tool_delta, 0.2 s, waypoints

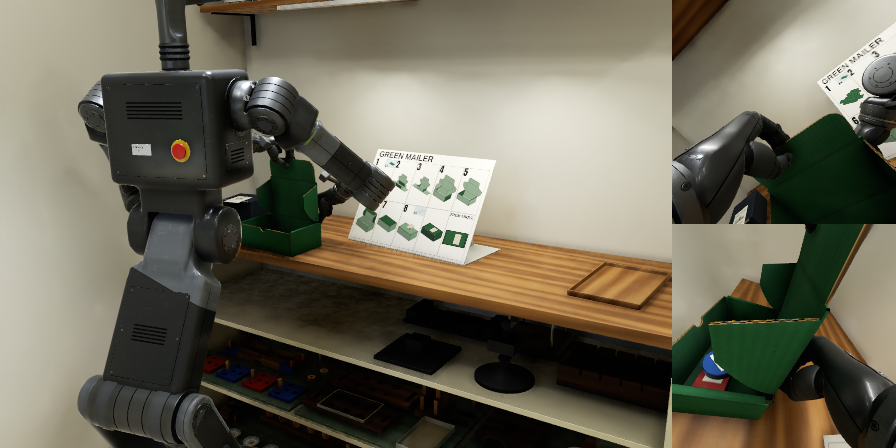R -81 494 1898, -33 94 -7, -56 -14 81, 0, tips 15 42 124, 23 48 125, 6 47 124, -10 43 56, -22 42 51. L -155 304 1925, 38 82 43, -54 57 -62, 0, tips 15 -42 123, 24 -55 124, 5 -54 125, -9 -41 58, -21 -41 52. Base. Camera 1367, -1 25 97, 100 3 0

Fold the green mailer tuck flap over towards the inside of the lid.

R500500500t502517492i499493498m499495497r500500500l500500500 L499501500500500500500t503475487i497512495m500515492r499499499l500500500 B500500500
